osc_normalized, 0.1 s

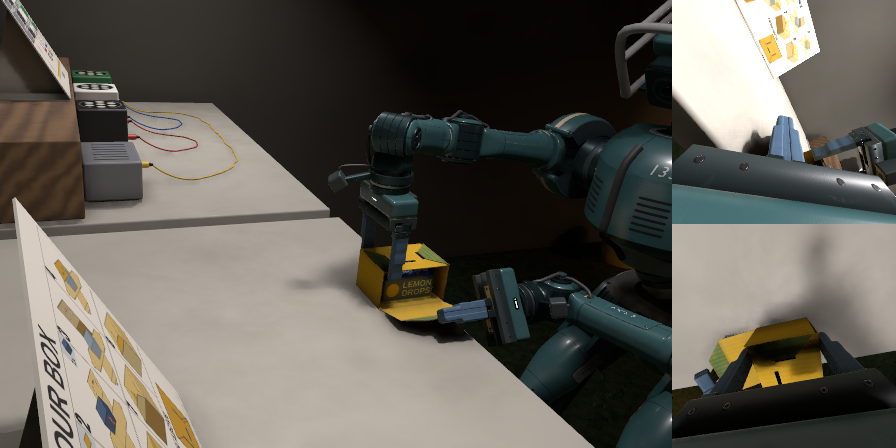R 598 -39 66, 0 0 -100, 0 -100 0, 88. L 560 110 41, 100 0 0, 0 -61 79, 0. Base. Camera 1059 760 474, -40 -85 -36, -92 39 9

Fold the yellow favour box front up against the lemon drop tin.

[0.000, 0.000, 0.000, 0.000, 0.000, 0.000, -0.55, -0.002, 0.001, -0.015, 0.000, 0.000, 0.000, 0.97, 0.000, 0.000, 0.000]
